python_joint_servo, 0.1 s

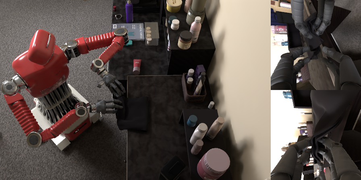R joints 85 15 -61 103 -147 39 31, 665 170 39, 56 81 -16, -9 -13 -99, 0, tips 18 -8 148, 18 8 148, -18 8 147, -18 -6 147. L joints 119 64 -87 141 -143 80 -99, 606 234 47, 90 -1 -43, -43 1 -90, 31, tips 18 23 146, 18 -24 146, -18 -24 147, -18 24 147. Torso joints 134. Camera 1248 -284 1300, -39 40 -83, 72 70 0
right.servo_j([1.479, 0.263, -1.073, 1.795, -2.561, 0.687, 0.541])
right.gripper.move(0.000)
right.move_thumb(0.018, -0.008, 0.148)
right.move_index(0.018, 0.008, 0.148)
right.move_middle(-0.018, 0.008, 0.147)
right.move_ring(-0.018, -0.006, 0.147)
left.servo_j([2.085, 1.117, -1.521, 2.469, -2.502, 1.401, -1.728])
left.gripper.move(0.031)
left.move_thumb(0.018, 0.023, 0.146)
left.move_index(0.018, -0.024, 0.146)
left.move_middle(-0.018, -0.024, 0.147)
left.move_ring(-0.018, 0.024, 0.147)
torso.move(0.134)

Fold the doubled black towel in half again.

right.servo_j([1.431, 0.263, -1.060, 1.800, -2.615, 0.641, 0.544])
right.move_thumb(0.018, 0.020, 0.131)
right.move_index(0.018, -0.031, 0.122)
right.move_middle(-0.018, -0.028, 0.123)
right.move_ring(-0.018, 0.030, 0.122)
left.servo_j([2.076, 1.121, -1.524, 2.469, -2.505, 1.396, -1.727])
